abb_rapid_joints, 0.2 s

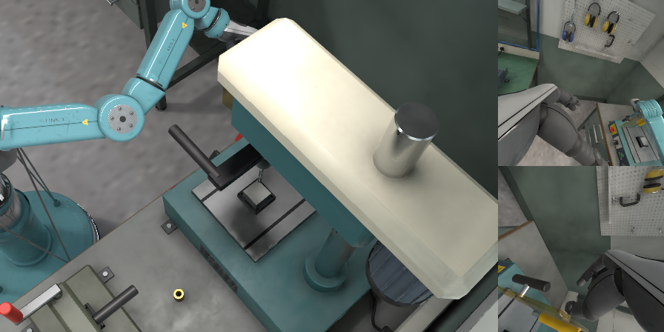R joints 70 27 -42 66 5 -93 4, 627 -415 348, -15 -65 -74, 98 -17 -5, 20, tips 15 23 125, 15 70 126, 6 44 74. L joints 93 32 -42 104 -96 90 -75, 452 49 596, -9 -83 -55, -93 -13 34, 96, tips 15 12 123, 21 -106 124, 4 -106 125. Torso joints 450. Camera 49 -950 1379, 35 31 -88, 75 -66 6
T_ROB_R: MoveAbsJ [70.1,27.2,-41.6,65.9,4.8,-93.4,4.4], vmax, fine, tool0;
T_ROB_R: g_MoveTo 19.6;
T_ROB_R: Set_thumb [14.7,22.5,124.5];
T_ROB_R: Set_index [15.0,70.4,125.7];
T_ROB_R: Set_middle [6.2,43.8,74.0];
T_ROB_L: MoveAbsJ [92.6,31.9,-42.3,103.8,-96.3,89.9,-75.1], vmax, fine, tool0;
T_ROB_L: g_MoveTo 96.0;
T_ROB_L: Set_thumb [15.1,11.9,123.1];
T_ROB_L: Set_index [21.2,-105.6,124.3];
T_ROB_L: Set_middle [4.1,-106.1,125.3];
Set_torso [450.0];

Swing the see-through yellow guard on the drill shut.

T_ROB_R: MoveAbsJ [64.6,32.3,-40.4,80.8,5.6,-100.6,5.0], vmax, fine, tool0;
T_ROB_R: g_MoveTo 15.7;
T_ROB_R: Set_thumb [15.1,24.6,124.1];
T_ROB_R: Set_index [15.4,67.4,125.2];
T_ROB_R: Set_middle [6.2,43.9,74.1];
T_ROB_L: MoveAbsJ [92.6,31.9,-42.3,103.9,-96.4,90.0,-75.0], vmax, fine, tool0;
